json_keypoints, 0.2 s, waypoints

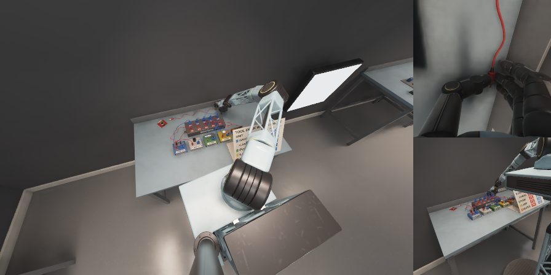R 872 -344 858, 52 1 -85, 85 1 52, 6, tips 0 7 164, 30 46 178, 0 37 180, -30 47 178. Camera 3 175 1912, 49 -21 -85, -39 -92 0
{"arm": {"points": [809.2, -345.2, 960.2, 860.6, -344.1, 850.9, 882.7, -343.9, 864.4], "thumb": [0.0, 7.5, 164.2], "index": [30.3, 46.4, 178.5], "middle": [0.0, 36.7, 180.4], "ring": [-30.3, 46.7, 178.5]}}

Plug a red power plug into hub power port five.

{"arm": {"points": [807.6, -351.0, 964.0, 860.9, -363.9, 856.8, 878.1, -362.3, 867.0], "thumb": [0.0, 10.0, 162.7], "index": [30.3, 46.9, 178.3], "middle": [0.0, 24.6, 178.2], "ring": [-30.3, 46.9, 177.6]}}
